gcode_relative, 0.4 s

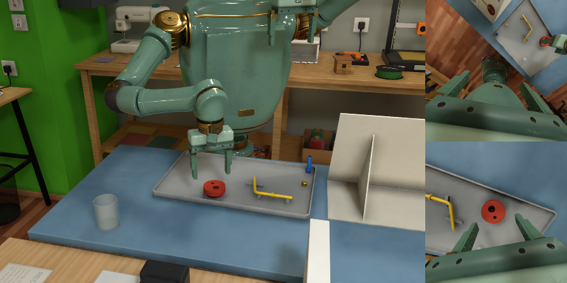R 482 -219 889, 0 0 -100, 0 -100 0, 80. L 343 59 1194, 0 0 -100, 0 -100 0, 110. Base. Camera 1391 -465 1421, -87 24 -43, 27 96 -1

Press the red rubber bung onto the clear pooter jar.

T1 G91 G1 X8.7 Y4.6 Z-7.7
